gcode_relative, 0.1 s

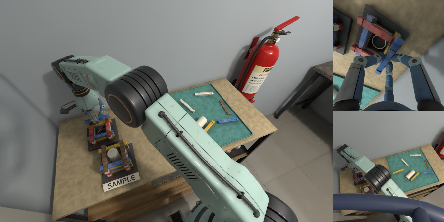R 544 330 984, -7 -1 -100, 100 -2 -7, 16, tips 0 -18 147, 11 9 145, -12 10 145. Base. Head -22 51. Camera 43 182 1533, 59 -23 -77, -37 -93 0

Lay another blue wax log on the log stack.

G91 G1 X0.3 Y-0.2 Z-1.2 A0.0 B0.0 C0.0 S1.7
